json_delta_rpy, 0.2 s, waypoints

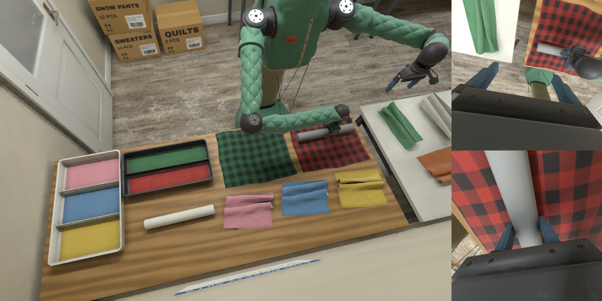R 583 134 29, 0 0 -100, 100 1 0, 48. L 577 377 374, 0 0 -100, 0 -100 0, 110. Base. Camera 1163 -615 1272, -42 9 -90, 20 98 1

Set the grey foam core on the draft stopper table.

{"right": {"position": {"x": 0.3, "y": 0.1, "z": -0.3}, "rotation": {"roll": -0.1, "pitch": 0.0, "yaw": 0.0}, "grip": 0.60}, "left": {"position": {"x": 0.2, "y": 0.0, "z": -0.1}, "rotation": {"roll": 0.1, "pitch": 0.0, "yaw": 0.0}}}
